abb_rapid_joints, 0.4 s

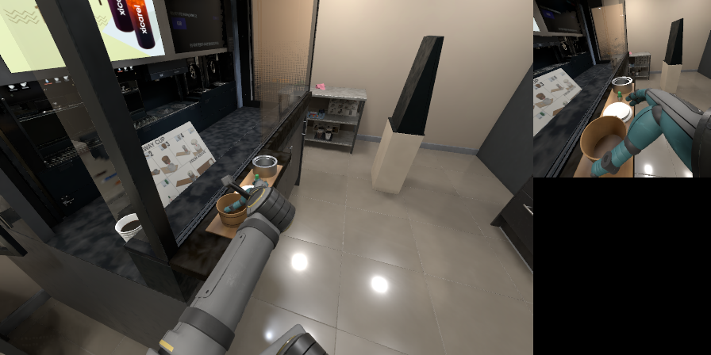R joints 82 -59 35 136 71 52 14, 406 -73 299, 70 31 -64, 41 -91 0, 81, tips 13 -21 98, 18 99 98, 3 99 100. Torso joints 542. Base. Camera 13 110 652, 69 -46 -56, -55 -83 0
MoveAbsJ [81.8,-59.4,34.8,135.8,71.1,52.4,13.5], vmax, fine, tool0;
g_MoveTo 80.6;
Set_thumb [12.7,-20.7,97.6];
Set_index [17.7,98.9,98.0];
Set_middle [3.3,99.1,99.6];
Set_torso [541.5];
Set_base [0.0,0.0,0.0];

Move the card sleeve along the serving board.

MoveAbsJ [80.3,-58.4,42.4,138.8,77.1,45.0,12.1], vmax, fine, tool0;
Set_thumb [12.8,-17.2,99.3];
Set_index [17.7,97.2,98.9];
Set_middle [3.3,97.2,100.2];
Set_base [0.1,0.2,0.0];
